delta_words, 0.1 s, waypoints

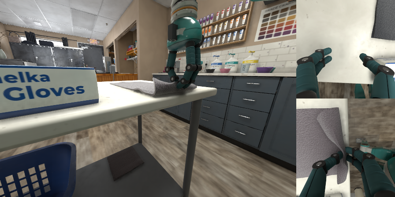R 90 26 275, 3 100 -3, 56 -4 -83, 1, tips 0 -12 147, 12 6 147, -12 5 147. L -471 -66 80, -17 95 24, 82 0 57, 70, tips 0 44 146, 12 -42 147, -12 -43 147. Head -34 14. Camera 906, 0 25 97, 100 0 0

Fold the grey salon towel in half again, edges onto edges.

R right 4 down 2 near 8 tipnear 8 tipright 5 open 53t500476499i500529499m500530499 L up 1 close 1t500500500i500500500m500500500 E498500
